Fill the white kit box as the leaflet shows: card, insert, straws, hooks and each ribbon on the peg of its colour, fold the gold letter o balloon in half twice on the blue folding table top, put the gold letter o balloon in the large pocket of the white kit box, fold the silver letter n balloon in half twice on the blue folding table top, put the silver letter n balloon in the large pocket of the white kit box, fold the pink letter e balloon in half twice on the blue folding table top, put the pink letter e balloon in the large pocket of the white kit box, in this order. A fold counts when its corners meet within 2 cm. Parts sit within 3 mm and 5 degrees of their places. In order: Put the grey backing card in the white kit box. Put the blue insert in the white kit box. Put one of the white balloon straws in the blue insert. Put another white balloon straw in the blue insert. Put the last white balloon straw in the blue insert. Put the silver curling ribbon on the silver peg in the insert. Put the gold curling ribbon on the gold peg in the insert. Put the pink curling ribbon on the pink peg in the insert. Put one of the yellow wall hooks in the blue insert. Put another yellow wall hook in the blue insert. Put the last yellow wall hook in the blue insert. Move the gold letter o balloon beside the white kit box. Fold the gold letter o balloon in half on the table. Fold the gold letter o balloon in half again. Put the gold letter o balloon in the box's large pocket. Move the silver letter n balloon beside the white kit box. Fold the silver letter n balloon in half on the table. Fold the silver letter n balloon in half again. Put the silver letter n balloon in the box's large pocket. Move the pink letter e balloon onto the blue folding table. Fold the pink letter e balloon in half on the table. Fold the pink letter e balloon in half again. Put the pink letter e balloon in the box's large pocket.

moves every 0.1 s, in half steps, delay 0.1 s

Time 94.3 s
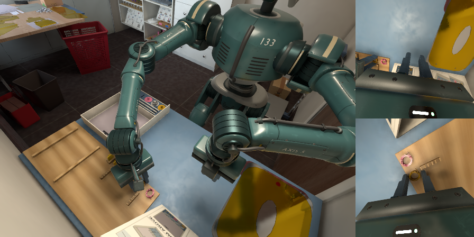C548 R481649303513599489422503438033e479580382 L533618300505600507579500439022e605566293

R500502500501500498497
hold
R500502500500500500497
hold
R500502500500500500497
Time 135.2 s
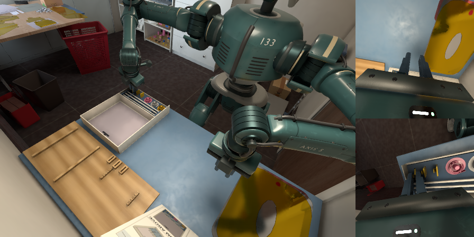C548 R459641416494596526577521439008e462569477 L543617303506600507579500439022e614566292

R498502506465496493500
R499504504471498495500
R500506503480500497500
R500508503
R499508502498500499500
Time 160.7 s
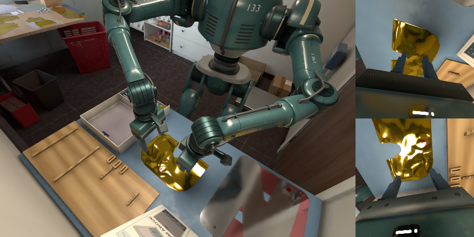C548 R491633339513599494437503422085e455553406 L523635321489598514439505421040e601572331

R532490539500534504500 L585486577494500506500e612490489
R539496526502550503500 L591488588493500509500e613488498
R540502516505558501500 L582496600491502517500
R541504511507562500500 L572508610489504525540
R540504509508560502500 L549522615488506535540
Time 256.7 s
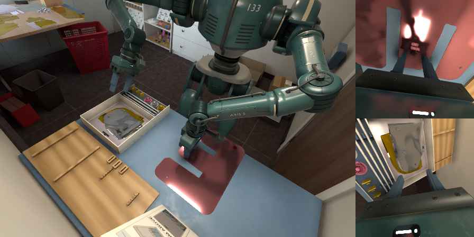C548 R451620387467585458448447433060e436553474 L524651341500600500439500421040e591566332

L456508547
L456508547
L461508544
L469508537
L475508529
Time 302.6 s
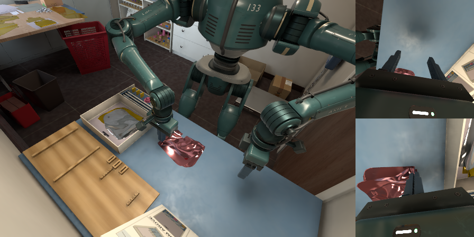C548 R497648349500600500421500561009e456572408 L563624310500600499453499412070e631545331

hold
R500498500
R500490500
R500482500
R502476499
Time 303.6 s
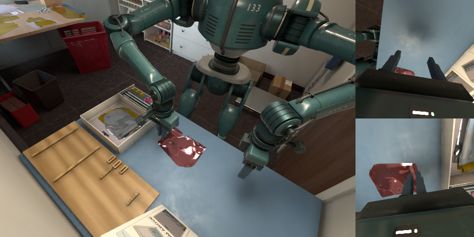C548 R497641349500600500421500561009e455569409 L563624310500600499453499412070e631545331

hold
hold
R503500493500506500540
R506502487501512502540
R510502485501516502540
R512502481500518500540e517496481
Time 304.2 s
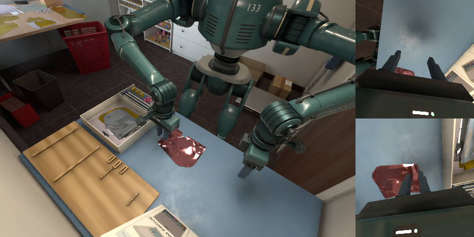C548 R498641347500600500426499568029e457570406 L563624310500600499453499412070e631545331

R512500481500520500540
R510500482500520500537
R510502482500520500500
R512502481500520500500
R512502481500520500500
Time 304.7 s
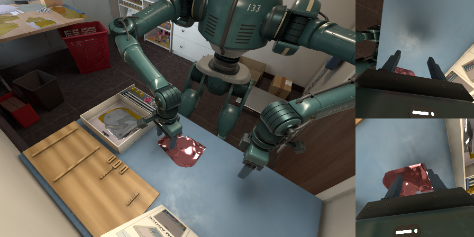C548 R501641341500600500441499580074e462570402 L563624310500600499453499412070e631545331

R512502481500520500500
R510500482500520500500
R510500482501518502500
R510502485501516502500
R509502488500514500500
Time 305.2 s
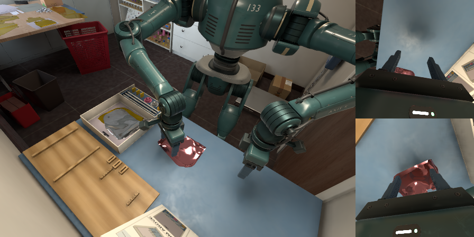C548 R504642336499600501456498590075e467571398 L563624310500600499453499412070e631545331

R505500492500508500500
R502500496
R499508498
R500516500
R500524500
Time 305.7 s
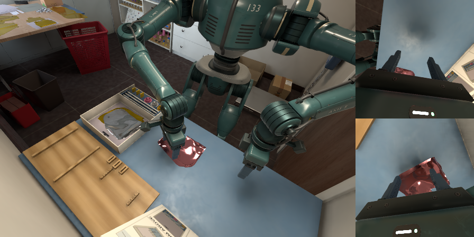C548 R505644335499600501459498591075e468572397 L563624310500600499453499412070e631545331

R500528500
R500526500
R500520500
hold
hold
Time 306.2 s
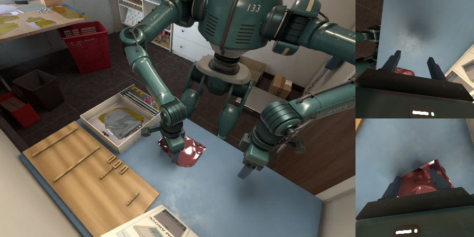C548 R505649335499600502459498591075e470575397 L563624310500600499453499412070e631545331

R500500500
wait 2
R500504500
R500508500
R500512500
R500512500
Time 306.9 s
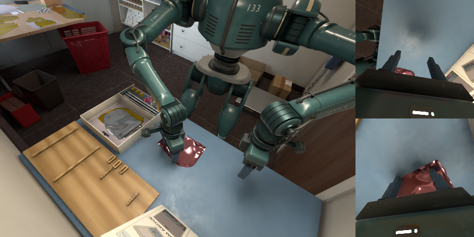C548 R505651335499600501459498591075e470575397 L563624310500600499453499412070e631545331

R500510500
R500508500
R500510500
R498510501500500500504
R498508504500498500500
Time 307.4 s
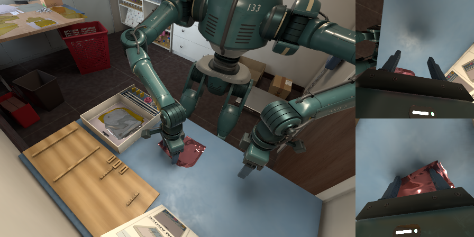C548 R505652335500600500459500591078e470576397 L563624311500600499453499412070e631545331

R496508505503494501505
R494508506503492501500
R494508506500494500504
R494508506501494502500
R495508503503494501504
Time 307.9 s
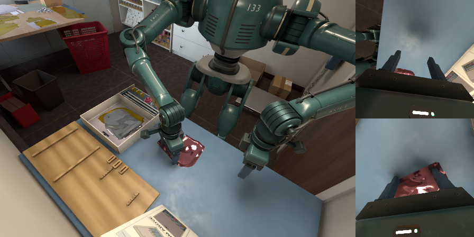C548 R504652336500600500454499589087e469576398 L563624310500600499453499412070e631545331

R493508504503494501500
R494508506501494502500
R494508506501496502500
hold
hold
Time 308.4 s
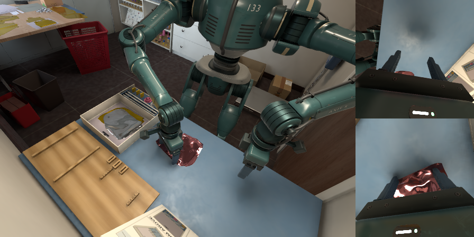C548 R503652336500600500450500587090e469576398 L563624310500600499453499412070e631545331

hold
hold
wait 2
R498492504
R498474504
R506456506500492500500
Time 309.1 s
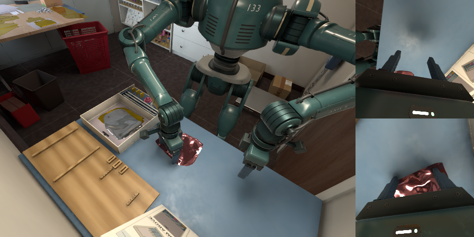C548 R503650337499600501450499587091e468574399 L563624310500600499453499412070e631545331

R517450513500484500503
R530454524500472500500
R539462530499462498500
R535472528499464498500
R524482521500474500500
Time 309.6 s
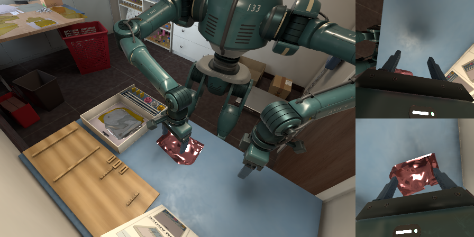C548 R510638342500600500431500573094e465568399 L563624310500600499453499412070e631545331

R512492512
hold
R500500500502500499500
hold
hold
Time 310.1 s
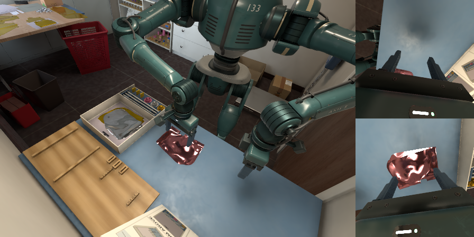C548 R512637344500600500426500567094e464568399 L563624310500600499453499412070e631545331

L492504510504502507497
L482510520512502516509
L469520537520506530497
L455526550526508540500
L450526557529508545500
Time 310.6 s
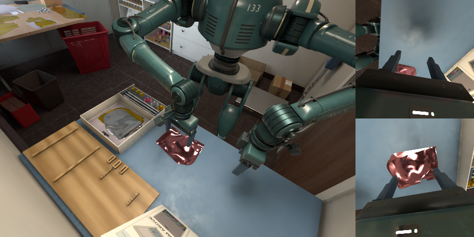C548 R513637344500600500426500567094e464568399 L558627316484598511450501413066e636551331

L448524561531508549497
L450524560531510549500e522558510
L450524560531510549497e511564510
L450520557531510549500e505574513
L455518554529508545497e499576514
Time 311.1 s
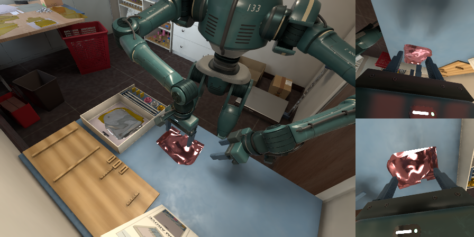C548 R512637344500600500426500567094e464568399 L543634333446574540442502418060e640569334

L466514541522506533500
L479508527513504522497
R500500500 L489502513507502512500
L498502504503500505497
hold
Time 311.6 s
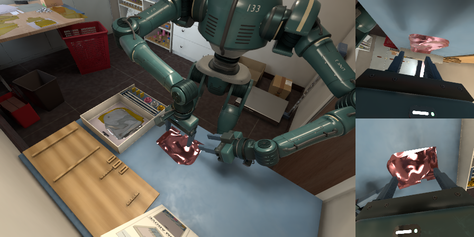C548 R513637344500600500426500567094e464568399 L537636340433553552439499421051e639579336

L502500499500500500497
hold
L500500500499500498497
hold
L500500500500500500497
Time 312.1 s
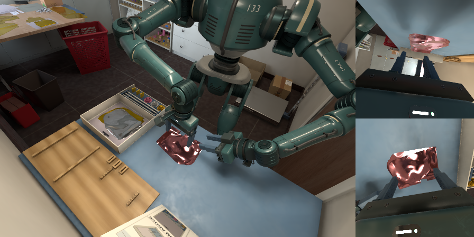C548 R513637344500600500426500567094e464568399 L537636340433553552439499421045e639578336

hold
L501500502502500499497
hold
L500500500500500500497
hold
